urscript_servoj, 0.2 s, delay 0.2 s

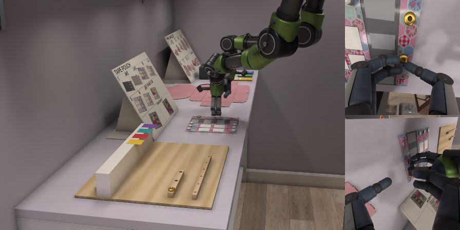R joints 11 5 82 4 -87 -104, 480 -196 81, -3 69 -72, -3 72 69, 40, tips 0 -29 130, 12 28 130, -12 28 131. L joints -33 14 62 35 -51 119, 475 -90 19, 0 0 -100, 22 -98 0, 5, tips 0 12 129, 12 -13 131, -12 -6 130. Torso joints 777. Base. Camera -81 1583 562, 40 -87 -29, -91 -41 -3
servoj([0.1938, 0.0837, 1.4315, 0.0662, -1.5253, -1.8097]) # right
rq_move(174) # right
set_thumb([0.000, -0.029, 0.130]) # right
set_index([0.012, 0.028, 0.130]) # right
set_middle([-0.012, 0.028, 0.131]) # right
servoj([-0.5697, 0.2431, 1.0800, 0.6188, -0.8919, 2.0690]) # left
rq_move(245) # left
set_thumb([0.000, 0.012, 0.129]) # left
set_index([0.012, -0.013, 0.131]) # left
set_middle([-0.012, -0.006, 0.130]) # left
set_torso([0.777])
set_base([0.000, 0.000, 0.0000])

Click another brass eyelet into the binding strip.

set_thumb([0.000, -0.030, 0.130]) # right
servoj([-0.5750, 0.2644, 1.0083, 0.6410, -0.8451, 2.0387]) # left
rq_move(250) # left
set_thumb([0.000, 0.011, 0.129]) # left
set_index([0.012, -0.010, 0.130]) # left
set_middle([-0.012, -0.007, 0.130]) # left
set_base([0.000, 0.000, 0.0004])
